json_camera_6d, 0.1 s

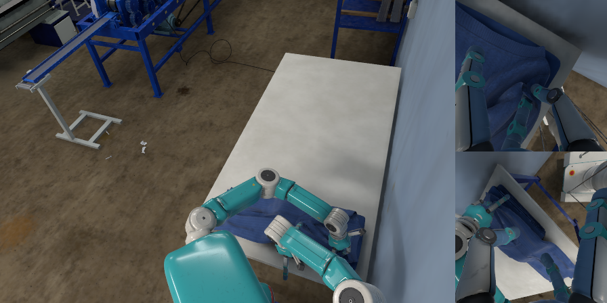R 226 341 1163, 35 51 78, -87 -14 48, 45, tips 0 -29 123, 93 0 111, 0 29 123, -96 0 109. L 453 398 1358, 30 70 64, 70 30 -65, 0, tips 0 9 126, 81 0 120, 0 -5 127, -85 0 117. Base. Camera 1425, -11 -67 -74
{"right": {"position": [0.226, 0.341, 1.163], "rotation": [-0.357, 0.845, -0.397, -0.868, -0.143, 0.476], "gripper": 0.045, "thumb": [0.000, -0.029, 0.123], "index": [0.093, 0.000, 0.111], "middle": [0.000, 0.029, 0.123], "ring": [-0.096, 0.000, 0.109]}, "left": {"position": [0.453, 0.398, 1.358], "rotation": [0.647, -0.645, 0.406, 0.702, 0.296, -0.648], "gripper": 0.000, "thumb": [0.000, 0.009, 0.126], "index": [0.081, 0.000, 0.120], "middle": [0.000, -0.005, 0.127], "ring": [-0.085, 0.000, 0.117]}, "base": [0.000, 0.000, 0.000]}

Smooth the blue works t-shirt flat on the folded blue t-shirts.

{"right": {"position": [0.226, 0.341, 1.163], "rotation": [-0.357, 0.845, -0.397, -0.868, -0.143, 0.476], "gripper": 0.045, "thumb": [0.000, -0.030, 0.123], "index": [0.096, 0.000, 0.108], "middle": [0.000, 0.030, 0.122], "ring": [-0.096, 0.000, 0.109]}, "left": {"position": [0.447, 0.401, 1.349], "rotation": [0.634, -0.652, 0.416, 0.713, 0.285, -0.640], "gripper": 0.000, "thumb": [0.000, -0.009, 0.115], "index": [0.077, 0.000, 0.122], "middle": [0.000, 0.020, 0.113], "ring": [-0.085, 0.000, 0.118]}, "base": [0.000, 0.000, 0.000]}
